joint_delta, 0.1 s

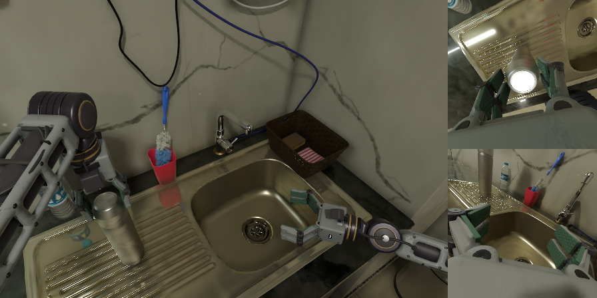R joints 65 15 -88 92 -70 7 -46, 510 290 103, 14 98 -16, 99 -14 1, 112. L joints 52 116 -46 98 107 -96 -150, 337 687 246, -1 -1 -100, 65 -76 0, 65. Torso joints 306. Camera 56 362 737, 71 17 -69, 24 -97 1

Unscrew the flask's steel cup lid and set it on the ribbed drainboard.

L500501499501498502500487
